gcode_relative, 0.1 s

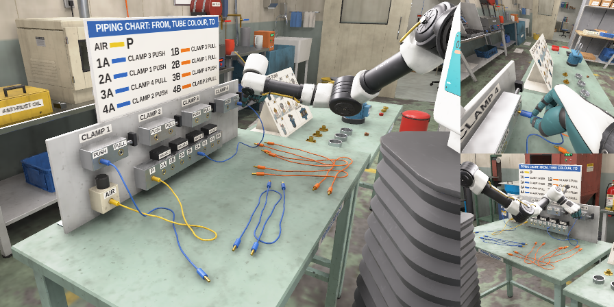R 430 -711 181, 40 -30 -87, -60 -80 0, 0, tips 14 38 124, 16 54 125, 6 44 67, -10 41 59, -21 41 54. Base. Camera 486 638 528, 0 -92 -38, -100 0 1

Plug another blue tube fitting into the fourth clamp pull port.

G91 G1 X1.0 Y-0.8 Z0.0
M100 (thumb) -0.2 -1.4 0.1
M100 (index) 0.4 2.0 0.6
